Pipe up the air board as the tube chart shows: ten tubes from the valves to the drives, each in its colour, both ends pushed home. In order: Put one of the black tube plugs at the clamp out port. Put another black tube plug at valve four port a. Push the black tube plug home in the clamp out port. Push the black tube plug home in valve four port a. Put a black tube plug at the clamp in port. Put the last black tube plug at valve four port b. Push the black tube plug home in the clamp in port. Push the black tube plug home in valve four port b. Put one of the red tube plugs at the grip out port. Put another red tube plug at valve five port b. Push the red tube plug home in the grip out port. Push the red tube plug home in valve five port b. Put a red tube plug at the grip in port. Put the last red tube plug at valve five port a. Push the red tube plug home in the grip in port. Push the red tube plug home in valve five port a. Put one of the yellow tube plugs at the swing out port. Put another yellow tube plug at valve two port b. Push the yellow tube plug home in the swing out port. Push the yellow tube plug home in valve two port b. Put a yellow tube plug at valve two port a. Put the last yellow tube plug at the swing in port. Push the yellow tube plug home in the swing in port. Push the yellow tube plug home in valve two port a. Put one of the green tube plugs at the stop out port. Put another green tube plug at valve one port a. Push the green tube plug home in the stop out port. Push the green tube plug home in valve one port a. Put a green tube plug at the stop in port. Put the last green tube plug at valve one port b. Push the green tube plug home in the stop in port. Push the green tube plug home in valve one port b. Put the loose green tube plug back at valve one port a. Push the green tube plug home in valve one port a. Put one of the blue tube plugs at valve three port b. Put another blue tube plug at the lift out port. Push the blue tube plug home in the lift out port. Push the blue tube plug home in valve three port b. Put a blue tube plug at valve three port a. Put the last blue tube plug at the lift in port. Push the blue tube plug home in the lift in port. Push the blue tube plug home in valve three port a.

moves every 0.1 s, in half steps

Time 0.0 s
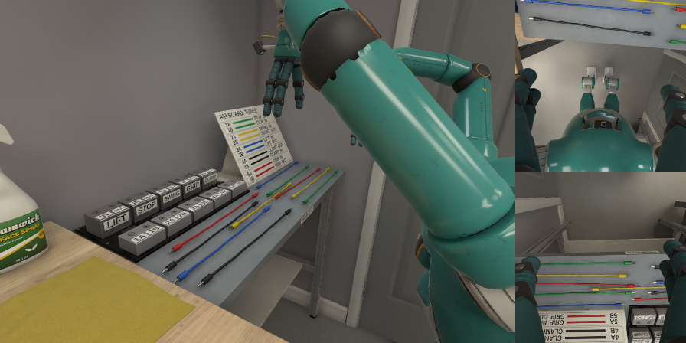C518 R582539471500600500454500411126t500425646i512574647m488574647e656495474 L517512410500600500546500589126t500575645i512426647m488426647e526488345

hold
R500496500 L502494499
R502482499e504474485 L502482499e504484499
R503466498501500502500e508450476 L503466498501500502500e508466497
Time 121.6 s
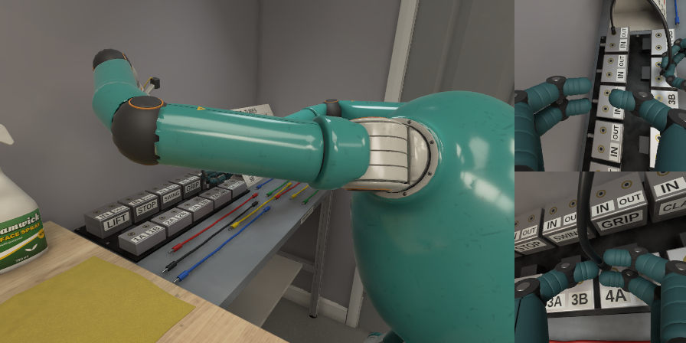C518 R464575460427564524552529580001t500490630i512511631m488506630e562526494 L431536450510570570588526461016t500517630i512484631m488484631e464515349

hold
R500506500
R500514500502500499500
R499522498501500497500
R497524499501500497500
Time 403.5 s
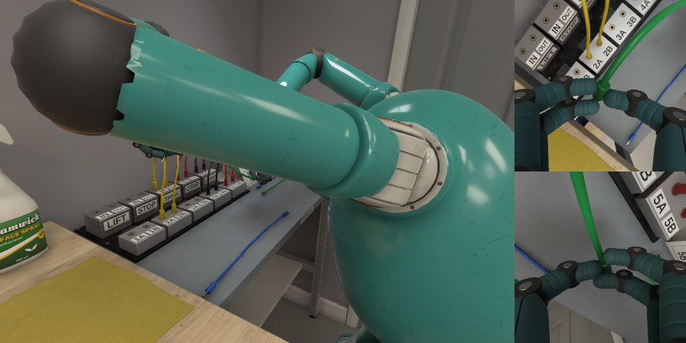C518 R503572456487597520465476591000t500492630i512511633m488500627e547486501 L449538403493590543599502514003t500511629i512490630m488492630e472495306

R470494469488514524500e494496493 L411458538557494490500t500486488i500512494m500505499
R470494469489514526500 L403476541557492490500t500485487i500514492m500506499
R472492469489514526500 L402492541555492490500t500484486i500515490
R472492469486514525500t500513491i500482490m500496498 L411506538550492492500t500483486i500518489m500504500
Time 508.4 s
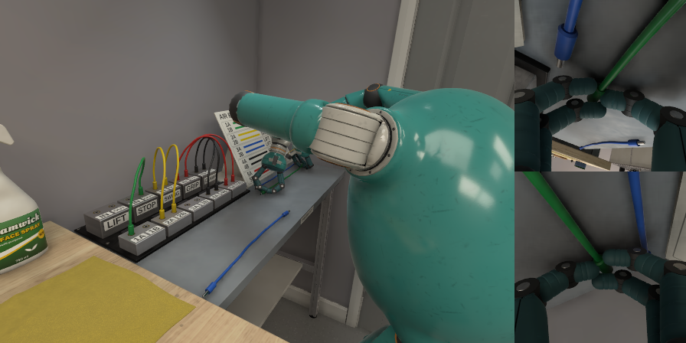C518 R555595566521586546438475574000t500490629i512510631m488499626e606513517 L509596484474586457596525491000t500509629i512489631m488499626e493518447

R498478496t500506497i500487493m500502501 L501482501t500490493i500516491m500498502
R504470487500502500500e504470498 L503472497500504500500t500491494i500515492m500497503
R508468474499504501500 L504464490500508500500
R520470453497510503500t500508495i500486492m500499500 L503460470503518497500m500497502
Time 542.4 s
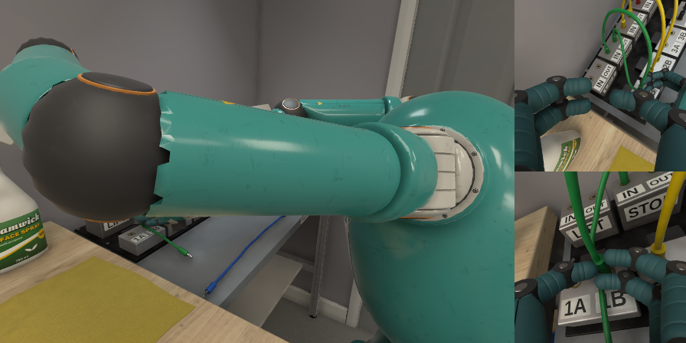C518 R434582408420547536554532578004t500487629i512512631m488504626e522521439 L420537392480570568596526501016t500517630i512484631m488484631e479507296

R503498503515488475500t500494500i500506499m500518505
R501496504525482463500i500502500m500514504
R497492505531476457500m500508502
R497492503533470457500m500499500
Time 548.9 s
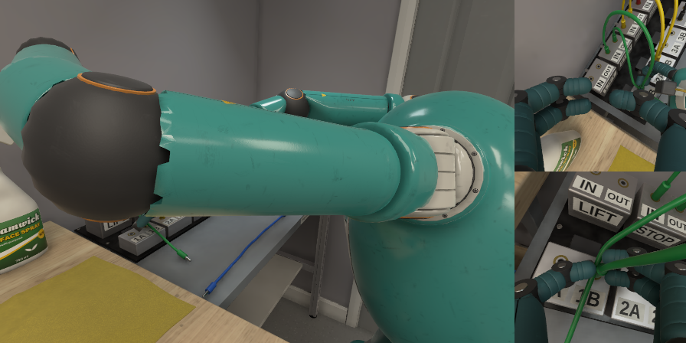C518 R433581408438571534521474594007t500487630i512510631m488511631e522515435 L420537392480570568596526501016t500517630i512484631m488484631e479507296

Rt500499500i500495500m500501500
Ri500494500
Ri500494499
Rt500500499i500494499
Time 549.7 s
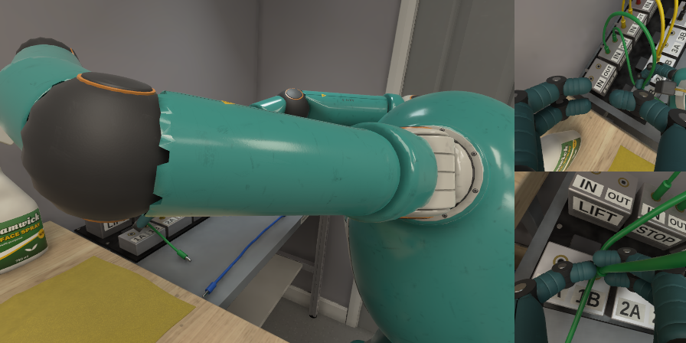C518 R433581408438571534521474594002t500487629i512501630m488511631e522515435 L420537392480570568596526501016t500517630i512484631m488484631e479507296

Rt500509495i500494496m500492496
Rt500517489i500488492m500487492
Rt500519487i500487490m500485490
Rt500519487m500484490
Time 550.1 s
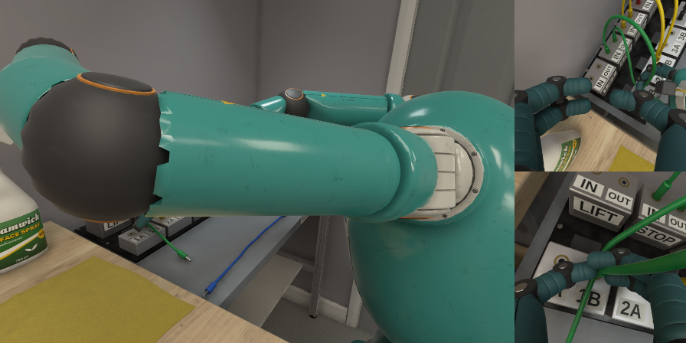C518 R433581408438571533521474594000t500489629i512496627m488512631e522515435 L420537392480570568596526501016t500517630i512484631m488484631e479507296

R499504502t500519487i500490493m500483490
R499506504i500491494
R501512504
R501518504m500481489
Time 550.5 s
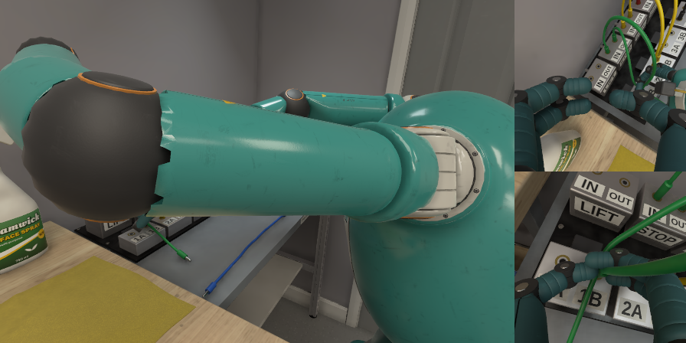C518 R433582408437570533521474594000t500490629i512495627m488513631e522516435 L420536392480570568596526501016t500517630i512484631m488484631e479507296

R501522504
R502526506
R502532506
R504536505
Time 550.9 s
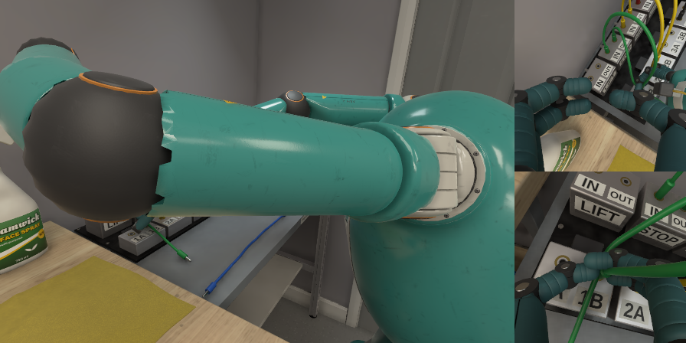C518 R433583408437570534522474594000t500491627i512494626m488513631e522517434 L420537392480570568596526501016t500517630i512484631m488484631e479507296

R504538505
R504538505
R506538505
R506536505
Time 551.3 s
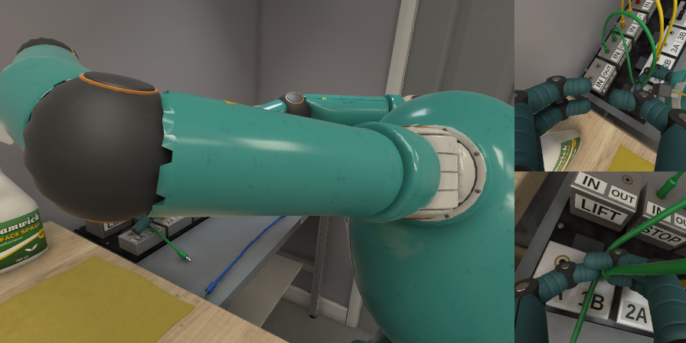C518 R433583408437570534522474594000t500491627i512494626m488513631e522518434 L420537392480570568596526501016t500517630i512484631m488484631e479507296

hold
hold
hold
hold
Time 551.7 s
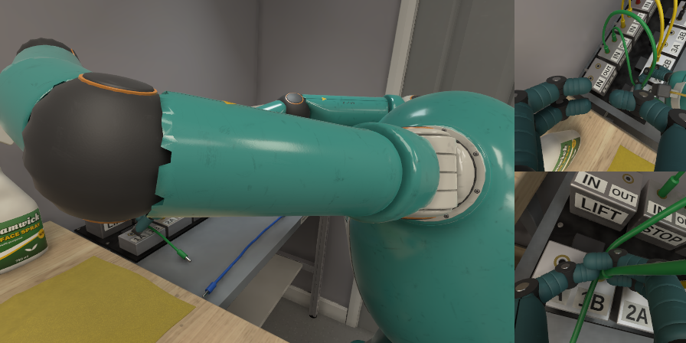C518 R432584408437570534521474594000t500491627i512494625m488513631e522518434 L420537392480570568596526501016t500517630i512484631m488484631e479507296

hold
hold
R503518503t500515491i500496497m500483491
R502506501t500506496i500506501m500490495
R501502502t500496501i500514503m500500498
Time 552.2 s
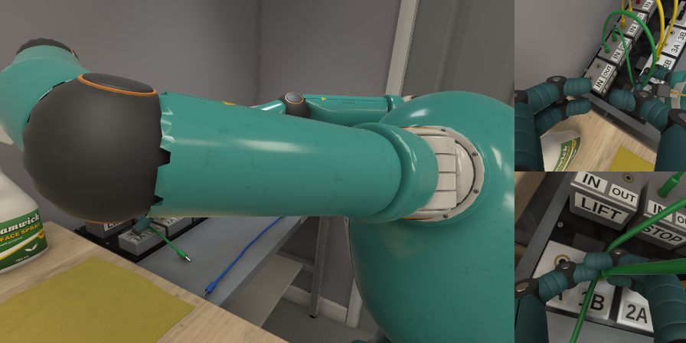C518 R433584408438571534521474594000t500491628i512494626m488513631e522518434 L420537392480570568596526501016t500517630i512484631m488484631e479507296

Rt500492502i500518504m500503499
R502504501501502502500t500491503i500520505m500503500
R503502503499506504500t500492503i500522505
R503502503492514509500t500494502i500520504
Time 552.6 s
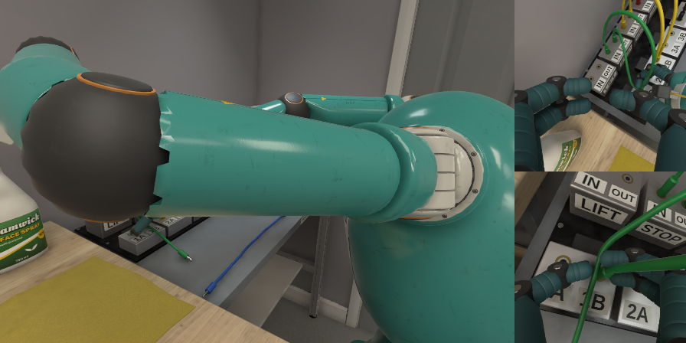C518 R433584408438570535523474594014t500483630i512512629m488517631e522518433 L420536392480570568596527501016t500517630i512484631m488484631e479507296

R502500501488520514500t500499500i500515502
R501498498484526517500t500502499i500501500
R503496497485528519500i500495500m500499500
R504496499483528520500i500492500
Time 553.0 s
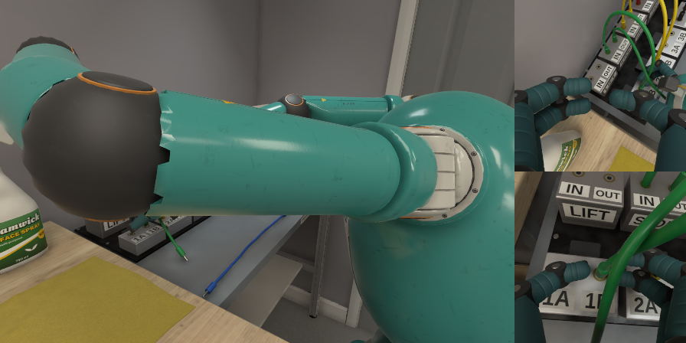C518 R433583408437567539543488590019t500482629i512521631m488517631e522519432 L420536392480570568596526501016t500517630i512484631m488484631e479507296

R502496499483528520500
R502498499483530520500i500497499
R502496499485530519500
R502496499484528517500
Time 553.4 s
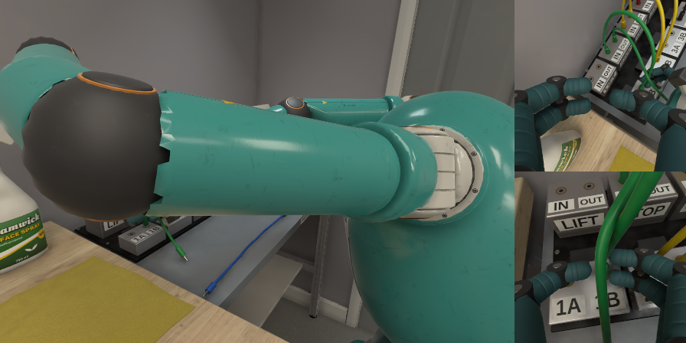C518 R434582408437562546562506578016t500483629i512516631m488516631e522520429 L420536392480570568596526501016t500517630i512484631m488484631e479507296

R502496499482528518500
R502496499483528520500
R502496499485528519500
R502498499488522514500
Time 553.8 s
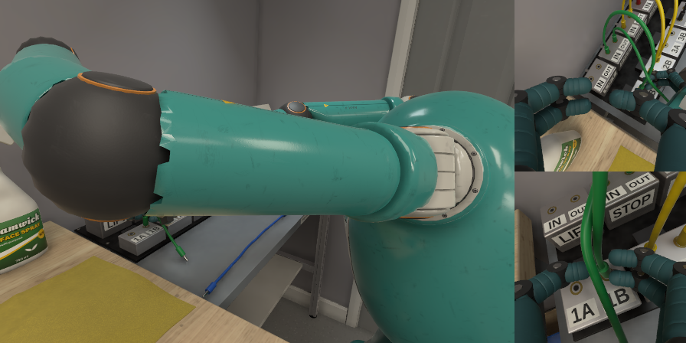C518 R434580409439560552575524562016t500483629i512516630m488516631e523523425 L420536392480570568596526501016t500517630i512484631m488484631e479507296

R501500498491516511500
R500500500
hold
R501500502500500500500
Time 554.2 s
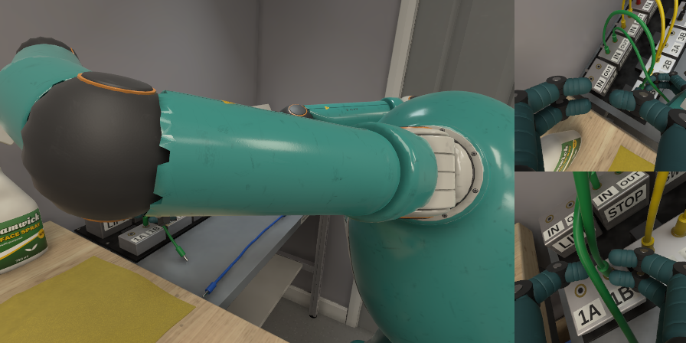C518 R434580408440559554578530555016t500483629i512516630m488516631e523524423 L420536392480570568596526501016t500517630i512484631m488484631e479507296

Rt500504500i500495500m500495500
R500500500
Rt500504500m500495500
Rt500504500i500495500m500501500
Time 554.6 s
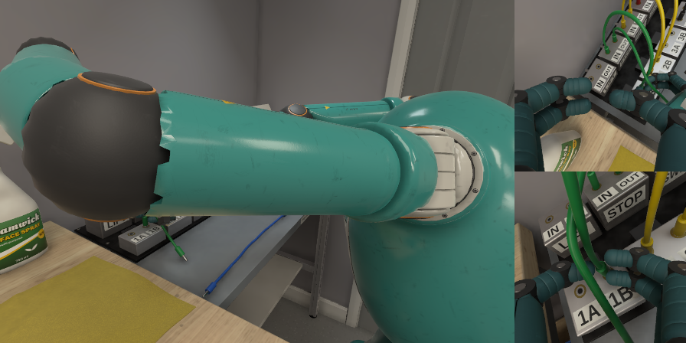C518 R434580408440559554578530555009t500486629i512512630m488513631e523523423 L420536392480570568596526501016t500517630i512484631m488484631e479507296

Ri500495500
Rt500504500
Rt500504500i500495500
Rt500504500i500495500
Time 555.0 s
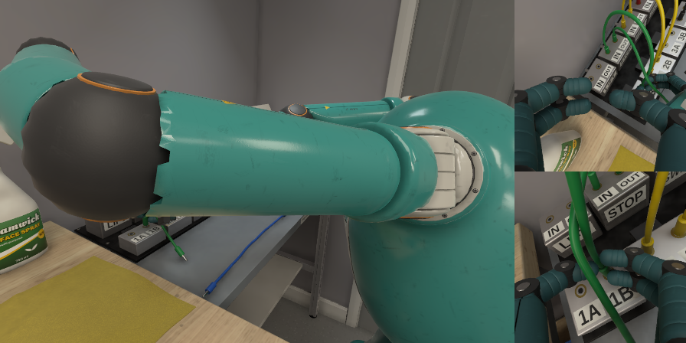C518 R434580408439559554578530555004t500490630i512508631m488514631e523523423 L420537392480570568596526501016t500517630i512484631m488484631e479507296

Rt500504500i500495500
Rt500501499i500499499m500499500
Rt500508494i500493495m500493497
Rt500515488i500487491m500487493
